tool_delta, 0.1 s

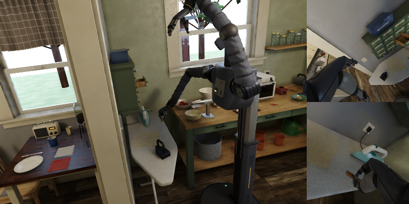R 7 834 1694, -6 100 4, -94 -7 33, 0, tips 16 37 123, 16 59 124, 7 45 63, -11 43 56, -22 42 51. L 152 48 1265, 0 100 0, 98 0 19, 96, tips 15 12 123, 21 -106 124, 4 -106 125, -13 -107 122, -28 -104 102. Camera 1794, -4 36 93, 99 10 0

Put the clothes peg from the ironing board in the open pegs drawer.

R506503473492499482499t501509497i502491496m500499501r500500500l501499501 L500500500
